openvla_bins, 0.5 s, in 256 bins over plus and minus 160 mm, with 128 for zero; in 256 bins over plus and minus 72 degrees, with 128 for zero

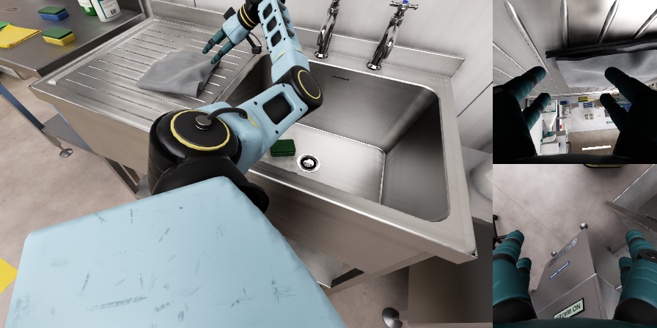R 427 302 111, 0 60 80, -34 -75 56, 112, tips 19 -66 131, 19 66 131, -19 66 131, -19 -66 131. L -94 -364 701, -67 24 70, -39 69 -61, 67, tips 18 42 131, 19 -41 131, -19 -39 131, -19 41 131. Camera 1303, 0 -59 -80

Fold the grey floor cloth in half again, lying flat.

128 128 128 128 128 128 255 128 128 128 128 128 128 128 128 128 128 128 128 118 120 132 125 125 125 72 128 119 128 128 136 128 128 136 128 128 120 128
